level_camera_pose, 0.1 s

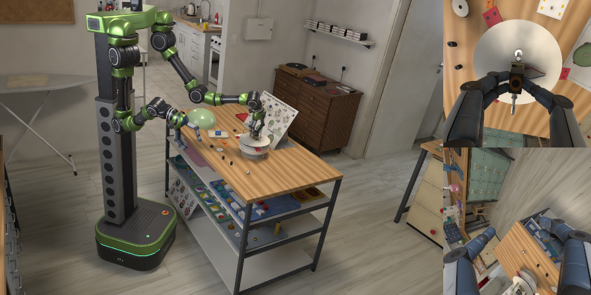R -75 766 1480, 56 78 -29, -75 62 22, 72, tips 0 -45 145, 12 44 147, -12 44 147. L 299 934 2020, -3 100 -2, 80 3 60, 15, tips 0 14 143, 12 -18 146, -12 -18 146. Base. Camera 1093, 4 47 88, 100 -9 0
R481691620556578471425562522072t500500500i500500500m500500500 L575733755497600498580503560015t500500500i500500500m500500500 B500500500

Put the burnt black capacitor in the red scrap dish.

R481691620556578471425562522073 L574719761497600498579503561000t500473485i500525489m500525489
